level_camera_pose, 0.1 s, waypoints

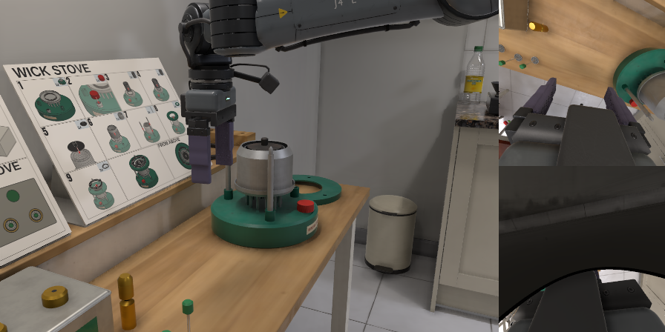R -121 135 1344, -12 99 6, 43 0 90, 11. L -57 188 659, 0 100 0, 27 0 96, 94. Base. Camera 400, 0 27 96, 100 0 0
R470534586488599506543500590011 L486547415500600500527500596094 B500500500

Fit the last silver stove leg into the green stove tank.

R471534583487599506543500590000
